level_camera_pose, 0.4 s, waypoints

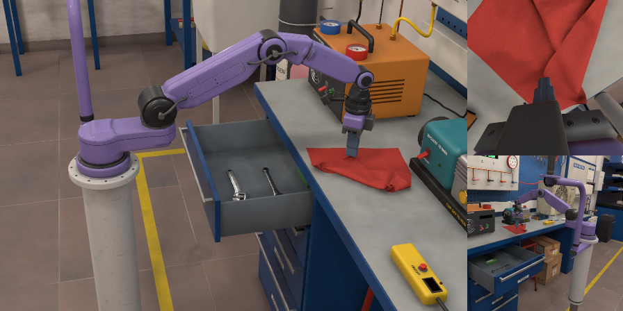R 329 862 1426, 0 100 0, -39 0 -92, 0. Camera 1136, 1 53 85, 100 -1 0
R582715606500600500461500408000

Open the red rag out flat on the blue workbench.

R571698590500600500452500413000
